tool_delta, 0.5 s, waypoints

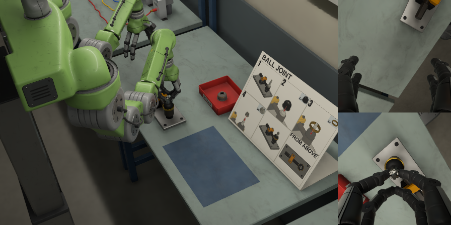R -96 1151 1374, 0 100 -1, -98 0 20, 10, tips 19 -13 145, 18 13 145, -18 4 145, -18 -5 146. L -202 1079 1610, 0 100 0, -64 0 -77, 126, tips 18 74 146, 18 -74 146, -18 -74 147, -18 74 147. Base. Camera 1260, -5 67 74, 100 8 0

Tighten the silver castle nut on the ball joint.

R500496499500500520490t500527485i502459471m500459467r500541467 L500500500t500500500i500500500m500501500r500500500 B500500500
